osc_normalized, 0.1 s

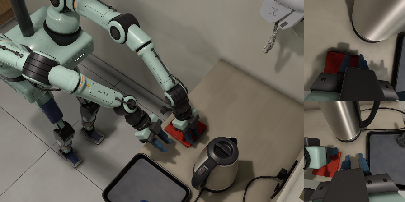R 624 -12 845, 68 14 -72, 21 -98 0, 28. L 671 106 784, 44 -1 -90, -3 -100 0, 28. Camera 932 -487 2010, -33 43 -84, 78 62 0

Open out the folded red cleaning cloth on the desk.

[0.000, 0.000, 0.000, 0.000, 0.000, 0.000, 0.41, 0.002, 0.003, -0.026, 0.000, 0.000, 0.007, 0.41]
